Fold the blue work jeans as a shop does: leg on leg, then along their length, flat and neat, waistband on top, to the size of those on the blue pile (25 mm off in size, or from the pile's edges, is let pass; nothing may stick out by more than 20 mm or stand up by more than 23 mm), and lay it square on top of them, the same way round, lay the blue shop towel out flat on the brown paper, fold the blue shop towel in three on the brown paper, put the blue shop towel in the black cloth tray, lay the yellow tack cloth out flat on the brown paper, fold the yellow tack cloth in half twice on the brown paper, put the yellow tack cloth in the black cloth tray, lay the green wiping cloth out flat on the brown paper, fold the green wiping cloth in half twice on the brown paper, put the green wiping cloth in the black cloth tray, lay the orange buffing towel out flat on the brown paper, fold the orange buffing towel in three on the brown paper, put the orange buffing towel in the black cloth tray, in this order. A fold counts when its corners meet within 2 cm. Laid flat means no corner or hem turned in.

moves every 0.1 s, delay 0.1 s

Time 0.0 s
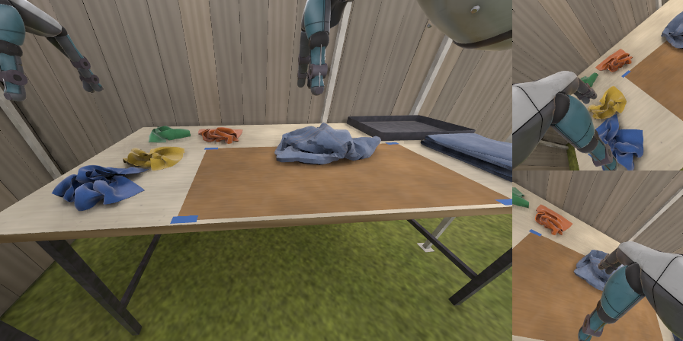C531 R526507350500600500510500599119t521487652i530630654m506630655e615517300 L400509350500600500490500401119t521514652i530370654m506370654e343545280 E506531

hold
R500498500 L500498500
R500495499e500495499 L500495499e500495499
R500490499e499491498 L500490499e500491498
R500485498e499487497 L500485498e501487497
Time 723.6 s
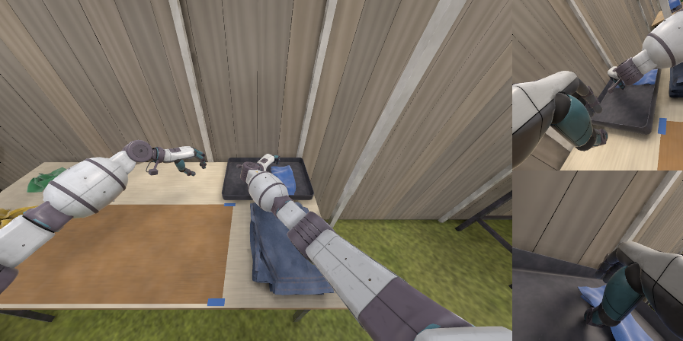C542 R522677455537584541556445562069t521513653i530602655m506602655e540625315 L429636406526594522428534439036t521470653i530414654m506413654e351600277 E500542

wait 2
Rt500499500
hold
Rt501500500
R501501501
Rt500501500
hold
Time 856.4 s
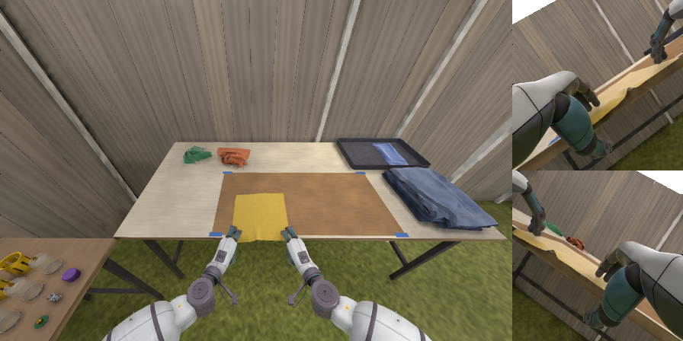C542 R532691340485577562482436575074t521511653i530605655m506605654e632634217 L475691341516577562480564426074t521489653i530395654m506395654e373641217 E500542

hold
R500500503506500501500 L500499503506499498500e507505492
R499500506511500503500 L500500505512499497500
R498502505513500503500 L501502504513500497500
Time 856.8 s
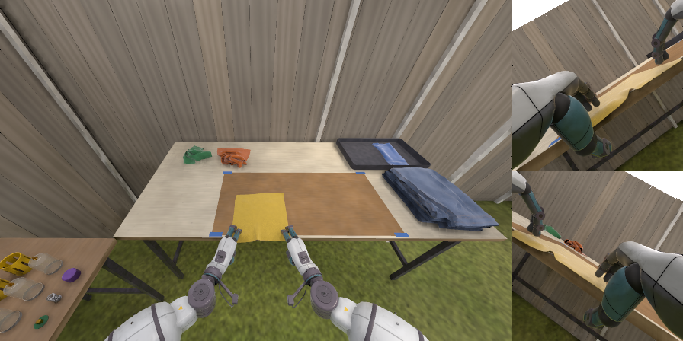C542 R532690341484573567483431571074t521511653i530605655m506605654e631634215 L475690342517573566482568429074t521489653i530395654m506395654e374642216 E500542

R498500506513500503500 L501500505513500497500
R497499508508500502500 L502499508508500498500
R497498511 L502497510
R498496512 L502496512
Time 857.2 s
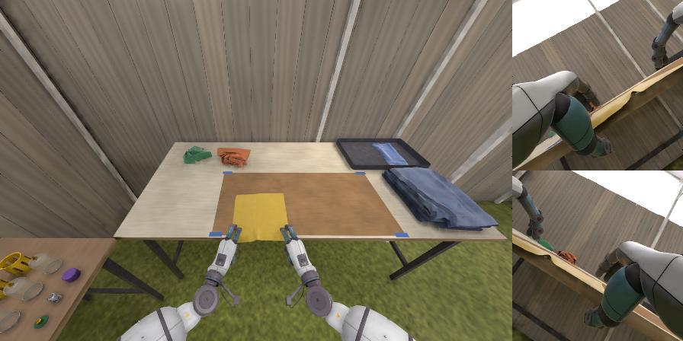C542 R531689344481562577486421560074t521511653i530605655m506605654e626639214 L476689345519562576484578440074t521489653i530396654m506395654e379645213 E500542

R499496510 L502496510
R499494506 L501493506
R500493502 L500492501
R500492500 L500492500
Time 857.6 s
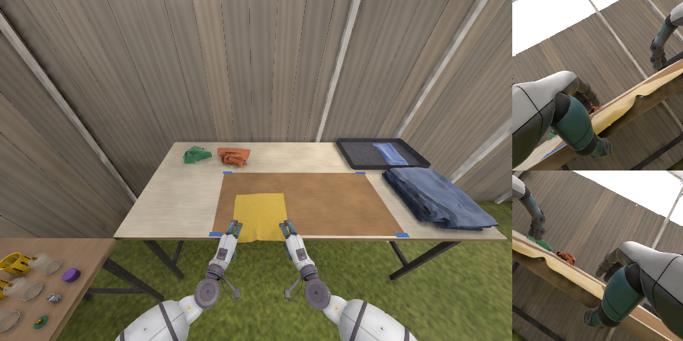C542 R531687348481562576486421560074t521511653i530605655m506605654e625640216 L477687349519562576484578440074t521489653i530396654m506395654e380646215 E500542

R500492499 L500493500
R500493500 L500493499
R501495500 L500495498
R500495500 L500495499
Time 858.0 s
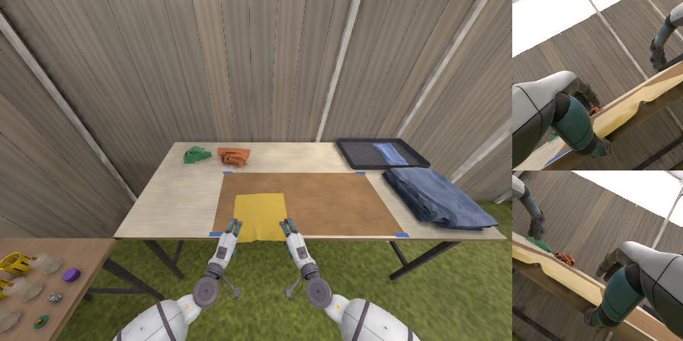C542 R531684348482562576486421560074t521511653i530605655m506605654e626639215 L477684348519562576484578440074t521489653i530396654m506395654e380646215 E500542

R500494500 L500495499
R500494500 L500495499
R500495499 L500496499
R500497500 L500497499
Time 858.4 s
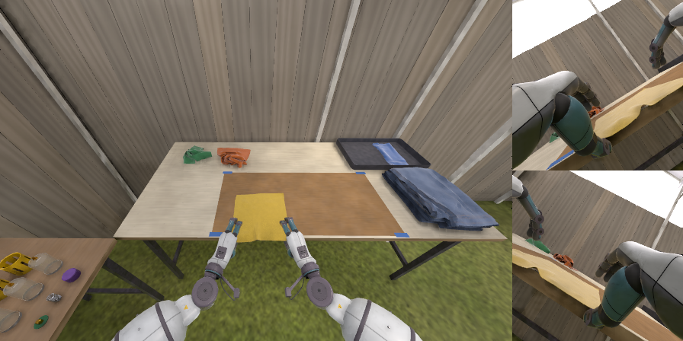C542 R531681348481562576486421560074t521511653i530605655m506605654e626638215 L477682348519562576484578440074t521489653i530396654m506395654e379645214 E500542

hold
hold
hold
R501503497t500505500i500497500m500497500 L499503498t500497500i500504500m500503500
R502506494t500506500i500495500m500495500 L499506496t500496500i500506500m500505500
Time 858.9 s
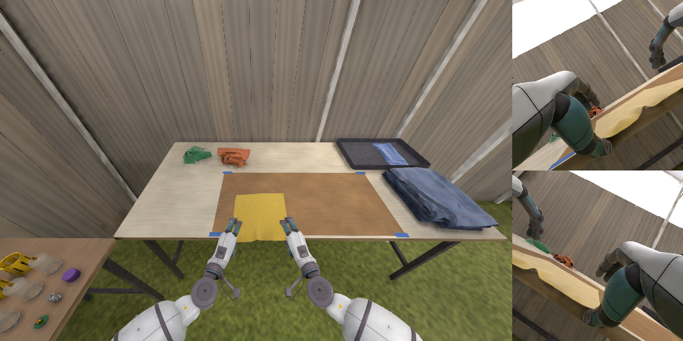C542 R531681348482562577486421560073t521511653i530605655m506605654e626638215 L477681347519562576484578440074t521489653i530396654m506395654e379645214 E500542

R502507494t500506500 L499506495t500496500m500505500
R501504497t500505500i500495500m500495500 L499504496t500496500i500505500m500505500
R501504497t500504500i500495500m500495500 L499504497t500496500i500505500m500505500
R501504497i500495500m500495500 L499504498i500505500m500505500
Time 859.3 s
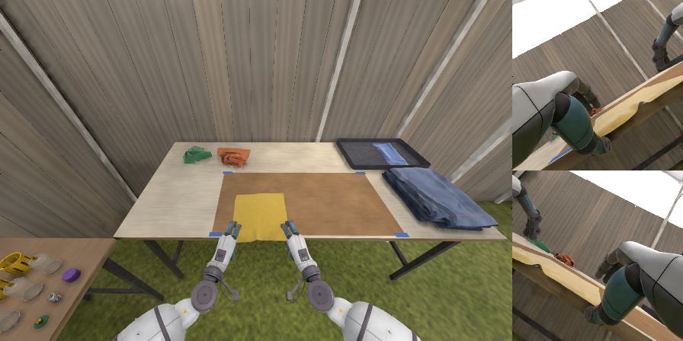C542 R531683346481562577486421560061t522518653i530599655m506599654e627638214 L476683346519562576484578440063t521485654i530402654m506401654e379645213 E500542

R500504497t500503500i500495500m500495500 L499504497t500496500i500504500m500505500
R500503497t500503500i500495500m500495500 L499503497t500496500i500504500m500505500
R501504496t500504500i500495500m500495500 L499503497t500496500i500504500m500505500
R501504497t500504500i500494500m500495500 L499503498t500496500i500504500m500505500
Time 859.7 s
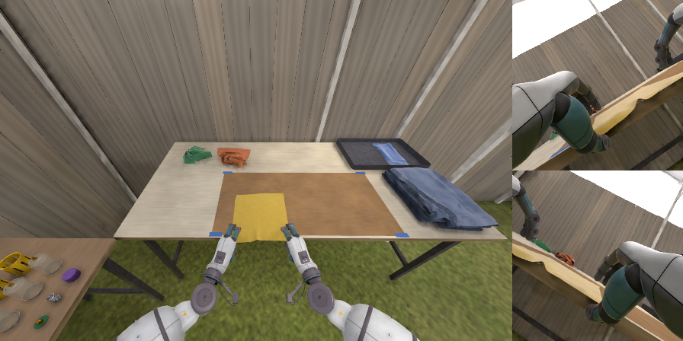C542 R532685344482562577486421560051t522521653i530593655m506592654e627638213 L475685345519562576485578440052t521480654i530408654m506407654e378645212 E500542

R501504497t500504500i500494500m500495500 L499504498t500495500i500504500m500505500
R500503497t500504500i500494500m500495500 L499504498t500495500i500504500m500505500
R500502498t500504500i500494500m500495500 L500502498t500495500i500504500m500505500
R500501499t500504500i500494500m500495500 Lt500495500i500504500m500505500
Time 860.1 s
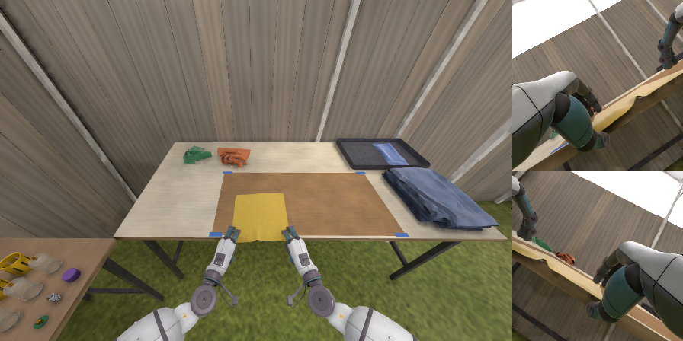C542 R532686343482562577486421560040t522526653i530585655m506586654e627638212 L475687344519562576484578440042t522475654i530413654m506413654e378645211 E500542

Rt500504500i500494500m500495500 Lt500495500i500504500m500505500
Rt499504500i500494500m500495500 Lt500495500i500504500m500505500
Rt499504500i500494500m500495500 Lt500494500i500504500m500505500
Rt500504500i500494500m500495500 Lt500494500i500504501m500505500
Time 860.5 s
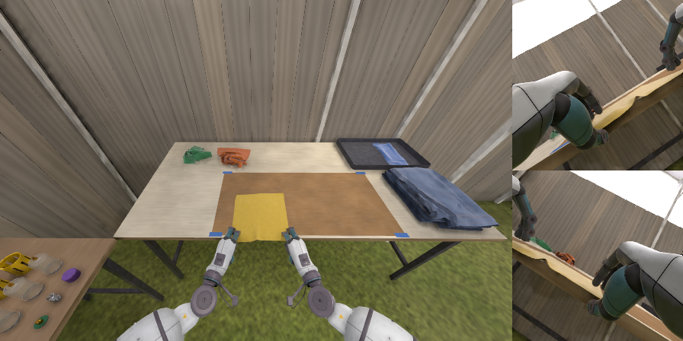C542 R532686343482562576486421560029t521530653i530578655m506580654e627638212 L475686343519562576484578440031t522469654i530418654m506419654e378645211 E500542

Rt500505500i500494500m500495500 Lt500494499i500504500m500505500
Rt500505500i500494500m500495500 Lt500494500i500505500m500505500
Rt500505500i500494500m500495500 Lt500495500i500506500m500505500
Rt500505500i500493500m500495500 Lm500505500
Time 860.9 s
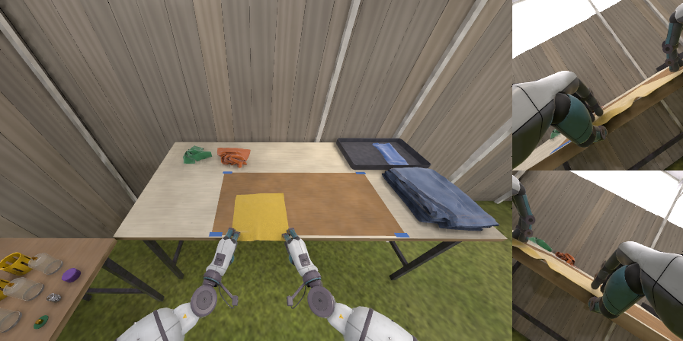C542 R532686343482562576486421560016t521536653i530571655m506574654e627638212 L475686343519562576484578440018t522462653i530423655m506426655e378645211 E500542

Rt500505500m500495500 Lt499495500i500505500m500505500
Rt500505500i500494499m500495500 Lt499495500i500506500m500505500
Rt500505500i500494499m500495500 Lt500495500i500506500m500505500
Rt500505500m500495500 Lt500494500i500506500m500506500
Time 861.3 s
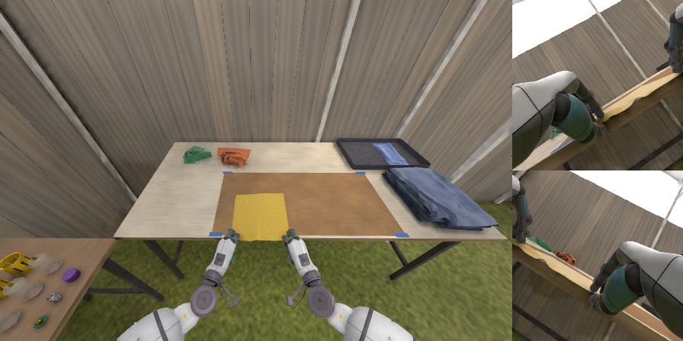C542 R532686343482562576486421560004t522542653i530564655m506568655e627638212 L475686343519562576484578440007t521457654i530429655m506431655e378645211 E500542

Rt500505500m500495500 Lt500494500i500507500m500506500
Rt500506500m500495500 Lt500494499i500507499m500506499
Rt500507500 Lt500492499i500506499m500505499
Rt500505499m500496499 Lt500492498i500506498m500504498
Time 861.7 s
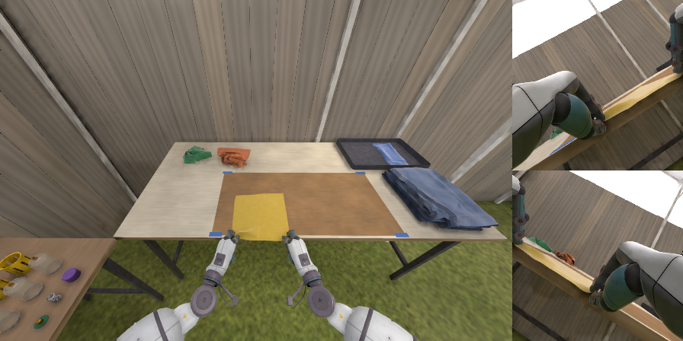C542 R532686343482562577486421560000t521545654i530562655m506564656e627638212 L475686343519562576484578440000t522455654i530437655m506436656e378645211 E500542

Rt501511497i500493498m501495498 Lt501481494i499510496m501507497
Rt502521493i499486495m501491496 Lt503471489i499516493m501511495
Rt503530488i499481492m501488494 Lt503468487i498518492m501512494
Li498515493
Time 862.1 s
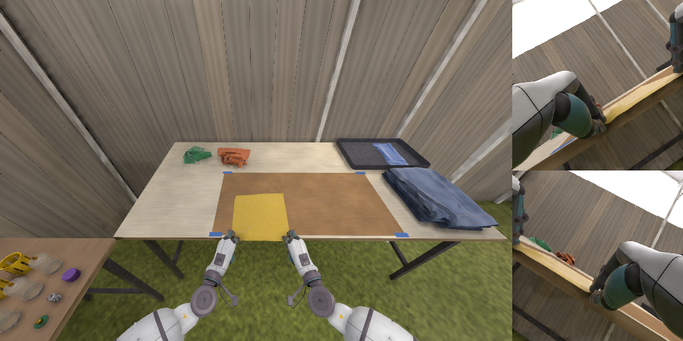C542 R532686343482561577486421560000t520547654i530562655m506564656e627638212 L475686344519562576484578440000t521451654i531445652m506437656e378645211 E500542

Ri500481492 L500502500t504472489
hold
hold
hold
hold
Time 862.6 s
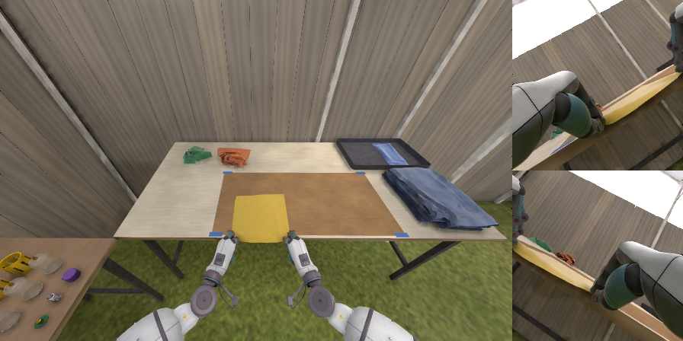C542 R532686343482562577485421560000t518549653i528559654m505561655e627638212 L475686344519562576484579440000t519451653i529445652m505437655e378644212 E500542

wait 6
R500499501 L500499501
R500497501 L500497501
R500495501 L500495501
R500493501 L500494501
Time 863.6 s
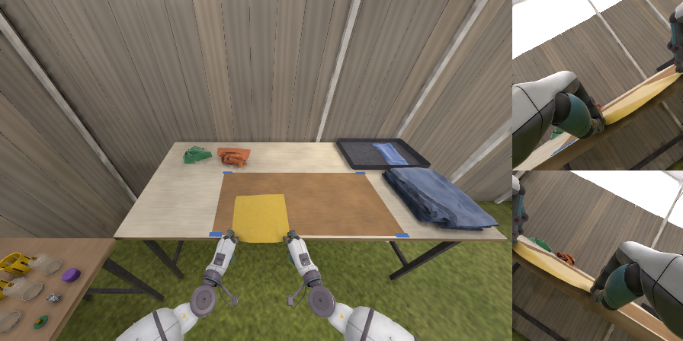C542 R532685343482562576486421560000t518549653i528559654m505560654e627637212 L475685343519562576484578440000t519451653i529445652m505437655e378644211 E500542

R501491503496500499500 L500491503497500501500
R500489505493500498500 L500488505493500501500
R500487506492500498500 L500487506491500502500
R499488505491500498500 L501488506491500502500e491495514
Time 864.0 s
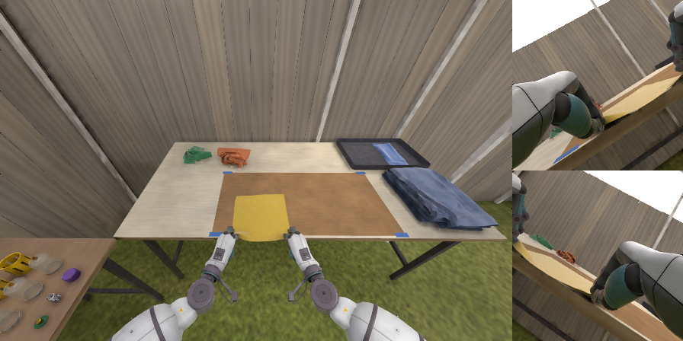C542 R532681345483567572484426565000t518549653i528559654m505560654e628636213 L475681345518567572484574435000t519451653i529445652m505437655e377644212 E500542

R499488506491500498500 L501488506491500502500
R500489505491500498500e511491518 L501489505491500502500
R500494502 L500494502
hold
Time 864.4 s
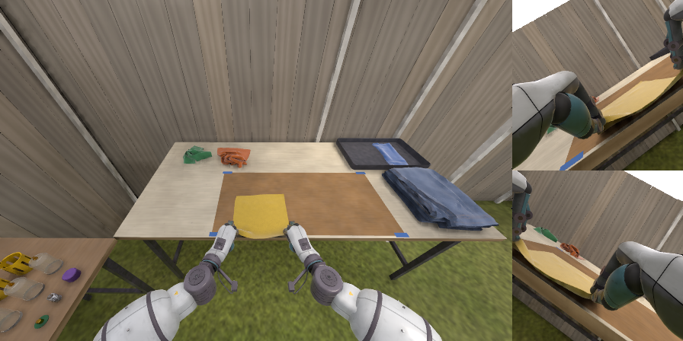C542 R532677347485576563482435574000t518550653i528559654m505560654e633633219 L475677347516576563481565426000t518451653i529445652m505437655e372641220 E500542

R500500499499500500500
hold
hold
hold
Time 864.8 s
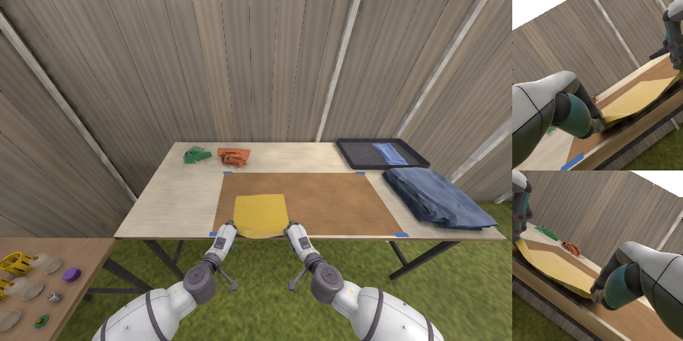C542 R532677347485577562482436575000t518550653i528559654m505560654e634632221 L475677347516576563481565426000t518451653i529445652m505437655e372641221 E500542

hold
L500500500
hold
hold
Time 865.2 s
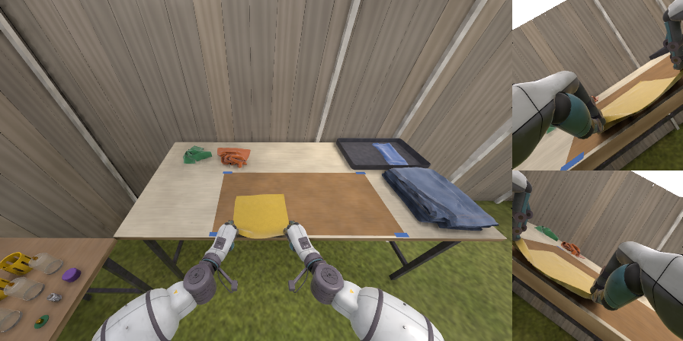C542 R532677347485577562482436575000t518550653i528559654m505560654e634632221 L475677347516576563481565426000t518451653i529445652m505437655e372641221 E500542

R500496505497500499500 L500497505496500501500
R501490513492500498500 L499491512492500502500
R502486519489500497500 L499487517489501503500
R502487519488500497500 L499488517487501503500
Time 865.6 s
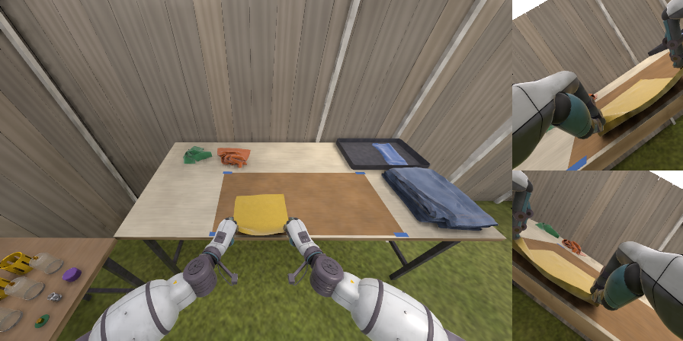C542 R533674350487581557481442579000t518550653i528560654m505560654e636631227 L475674351514581557480559421000t518451653i529445652m505437655e370639228 E500542

R502486518488500497500 L499487517487500503500
R502485517487499497500 L499486516488500503500
R501484517487499497500e507482542 L499486516488500503500
R501485518488500497500 L499486517488500503500
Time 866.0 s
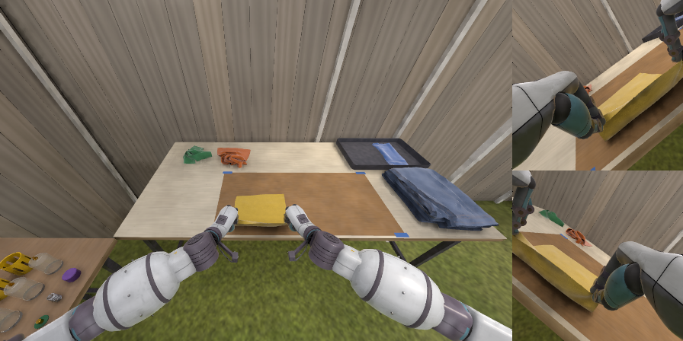C542 R533668357490591541478458588000t518550653i528560654m505561654e640624244 L474669357510591541478542412000t518451653i529445652m505437655e366634245 E500542

R501486519489500498500 L500486518488500503500
R500485520489500498500 L500486518489500503500
R500486519489500497500 L500486517489500502500
R499487519489500497500e494488534 L500486517489500502500
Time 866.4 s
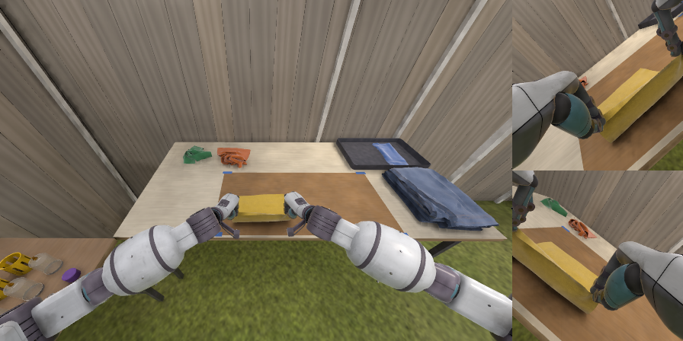C542 R534662365494596526477474594000t518551652i528560654m505561655e640619259 L474663364506597525476526406000t518451653i529445652m505437655e367630261 E500542

R499486519489500498500 L501486518490501502500
R499485519490500498500 L501486518490500503500
R499490518490500497500 L500490517490500503500
R500491519490500497500 L500491518491500502500e509491530
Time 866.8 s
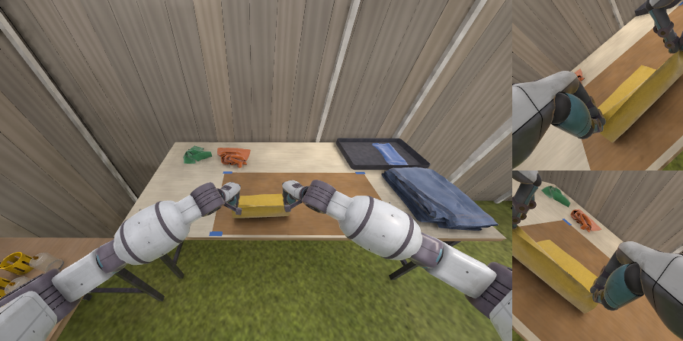C542 R534657373497599510477490597000t518551652i528560654m505561655e637615273 L474658371502599510475510404000t518451653i529445652m505437655e371626275 E500542

R499497519492500498500 L500497518492500502500
R500500500500500500500 L500500500500500500500
hold
hold
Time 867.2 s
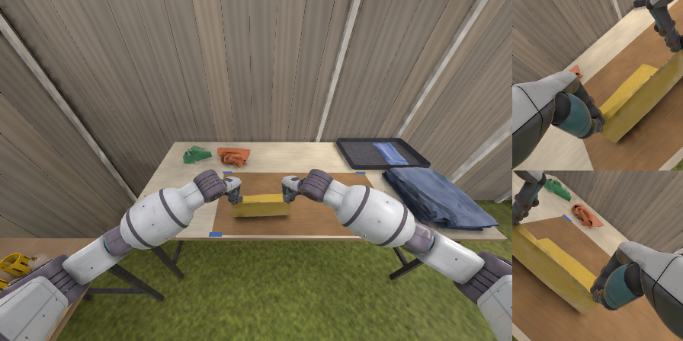C542 R533656375499600505476495597000t518551652i528560654m505561655e634613278 L474657373501600504475504403000t518451653i529445652m505437655e373624282 E500542

hold
hold
hold
hold
